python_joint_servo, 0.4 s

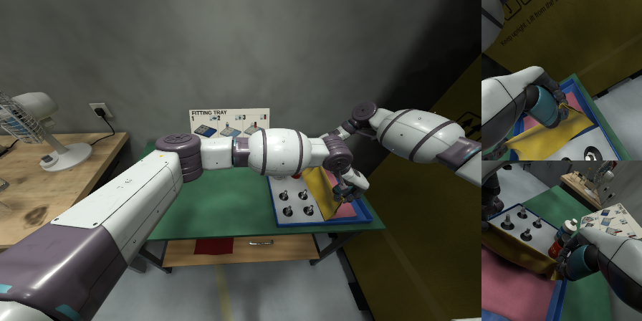R joints 80 61 -71 79 116 -74 -81, 687 -410 129, 0 1 -100, 1 100 1, 0, tips 26 57 151, 33 77 153, 9 64 155. L joints 88 -4 -91 89 70 -53 3, 476 -412 128, -1 0 -100, 1 100 0, 0, tips 24 -44 151, 32 -66 152, 8 -57 152. Torso joints 523. Base. Head -3 46. Camera 163 -4 679, 70 -3 -72, -5 -100 0
right.servo_j([1.397, 1.071, -1.240, 1.380, 2.019, -1.295, -1.408])
right.gripper.move(0.000)
right.move_thumb(0.026, 0.057, 0.151)
right.move_index(0.033, 0.077, 0.153)
right.move_middle(0.009, 0.064, 0.155)
left.servo_j([1.539, -0.063, -1.595, 1.556, 1.225, -0.918, 0.056])
left.gripper.move(0.000)
left.move_thumb(0.024, -0.044, 0.151)
left.move_index(0.032, -0.066, 0.152)
left.move_middle(0.008, -0.057, 0.152)
torso.move(0.523)
base.move(0.000, 0.000, 0.000)
head.move(-0.048, 0.800)

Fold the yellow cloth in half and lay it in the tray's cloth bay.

right.servo_j([1.365, 1.067, -1.258, 1.267, 2.046, -1.301, -1.536])
right.move_thumb(0.024, 0.075, 0.144)
right.move_index(0.033, 0.073, 0.152)
right.move_middle(0.007, 0.053, 0.149)
left.servo_j([1.488, -0.160, -1.625, 1.408, 1.204, -0.872, 0.011])
left.move_thumb(0.023, -0.058, 0.146)
left.move_index(0.032, -0.063, 0.151)
left.move_middle(0.007, -0.050, 0.148)
head.move(-0.049, 0.800)
